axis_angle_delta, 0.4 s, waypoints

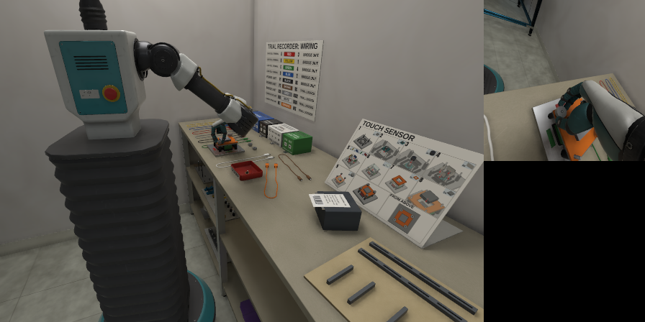R 399 -366 78, 0 1 -100, 57 82 0, 20, tips 15 28 124, 24 63 125, 7 63 125, -10 41 66, -22 39 59. Base. Camera -892 -301 534, 90 -13 -41, -15 -99 -1

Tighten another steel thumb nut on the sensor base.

position: -0.1 -0.1 -0.1; rotation: -0.01 0.00 -1.00 26.7; gripper: 0.4; thumb: 0.1 0.8 -0.1; index: -0.1 -0.4 -0.2; middle: 0.0 -0.1 -0.1; ring: 0.0 0.0 -0.5; little: 0.1 0.0 -0.3
base: 0.0 0.0 0.0
